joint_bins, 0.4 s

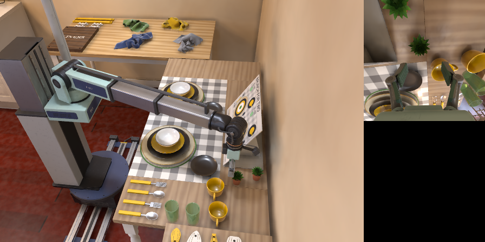R joints 22 92 233 233 -6 -90 -20, 907 -365 110, -2 -11 -99, -4 -99 11, 74. Torso joints 599. Camera 855 -1214 1181, -13 72 -68, 99 14 -4

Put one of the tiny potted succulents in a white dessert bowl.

129 127 135 135 138 127 125 197 128
